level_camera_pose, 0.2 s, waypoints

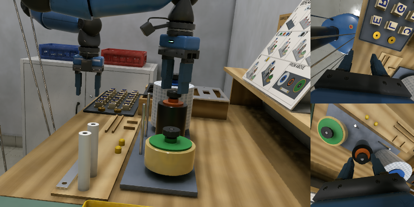R 58 128 714, -1 100 0, -61 0 79, 51. L -213 220 982, -1 100 1, 100 1 3, 52. Base. Camera 303, 2 24 97, 100 -8 0
R515532429499600500439500579051 L447555496499600501600501503052 B500500500

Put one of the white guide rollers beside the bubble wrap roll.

R510525424500600500438500579051
